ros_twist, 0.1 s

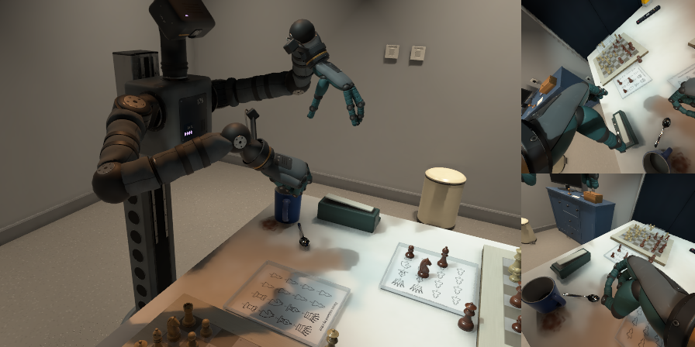R 474 -79 176, -9 48 -88, 93 35 9, 0, tips 18 39 106, 19 50 107, 6 45 62, -10 43 56, -22 42 51. L 509 57 332, 0 0 -100, -100 0 0, 96, tips 15 12 123, 21 -106 124, 4 -106 125, -13 -107 122, -28 -104 102. Camera 816 -872 566, -45 81 -38, 87 49 2

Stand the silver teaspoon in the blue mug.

right_twist: {linear: {x: 0.001, y: 0.038, z: -0.062}, angular: {x: -0.23, y: -0.06, z: 0.10}}
right_gripper: {position: 0.000}
right_thumb: {thumb_x: -0.010, thumb_y: -0.015, thumb_z: 0.006}
right_index: {index_x: -0.006, index_y: 0.029, index_z: 0.010}
right_middle: {middle_x: 0.000, middle_y: 0.007, middle_z: 0.014}
right_ring: {ring_x: 0.004, ring_y: 0.004, ring_z: 0.015}
right_little: {little_x: 0.000, little_y: 0.000, little_z: 0.000}
left_twist: {linear: {x: 0.000, y: 0.000, z: 0.000}, angular: {x: 0.00, y: 0.00, z: 0.00}}
left_gripper: {position: 0.096}
left_thumb: {thumb_x: 0.000, thumb_y: 0.000, thumb_z: 0.000}
left_index: {index_x: 0.000, index_y: 0.000, index_z: 0.000}
left_middle: {middle_x: 0.000, middle_y: 0.000, middle_z: 0.000}
left_ring: {ring_x: 0.000, ring_y: 0.000, ring_z: 0.000}
left_little: {little_x: 0.000, little_y: 0.000, little_z: 0.000}
